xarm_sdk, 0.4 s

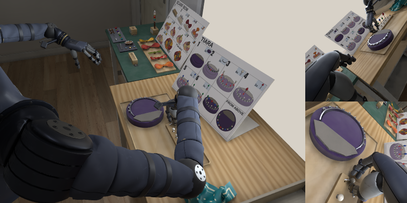R 593 -119 32, -2 -12 -99, 54 83 -11, 17, tips 15 31 124, 24 63 126, 6 63 125, -10 40 65, -21 39 59. L 547 365 145, 15 -31 -94, -41 84 -35, 96, tips 15 12 123, 21 -106 124, 4 -106 125, -13 -107 122, -28 -104 102. Base. Camera 7 -477 738, 59 47 -66, 63 -78 1
right.set_servo_cartesian([592.5, -119.5, 32.3, -173.6, 2.9, 147.1])
right.set_gripper_position(152)
right.move_thumb(15.3, 31.0, 123.8)
right.move_index(23.6, 63.2, 125.8)
right.move_middle(6.2, 63.1, 125.1)
right.move_ring(-9.7, 40.1, 65.5)
right.move_little(-20.8, 38.9, 59.4)
left.set_servo_cartesian([547.0, 365.4, 145.3, -159.8, -0.1, -154.3])
left.set_gripper_position(850)
left.move_thumb(15.0, 12.0, 123.1)
left.move_index(21.1, -105.7, 124.2)
left.move_middle(4.0, -106.2, 125.3)
left.move_ring(-12.6, -106.9, 121.5)
left.move_little(-28.2, -104.4, 102.2)
base.move(0.0, 0.0, 0.0)

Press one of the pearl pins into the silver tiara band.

right.set_servo_cartesian([596.3, -117.5, 32.2, -172.5, 1.9, 142.4])
right.set_gripper_position(145)
right.move_thumb(15.4, 30.8, 124.6)
right.move_index(23.6, 62.1, 126.1)
right.move_middle(6.2, 62.6, 125.5)
right.move_ring(-9.7, 40.2, 66.1)
right.move_little(-20.7, 39.0, 59.7)
left.set_servo_cartesian([547.1, 365.5, 145.1, -159.8, -0.2, -154.3])
left.move_thumb(15.0, 11.9, 123.1)
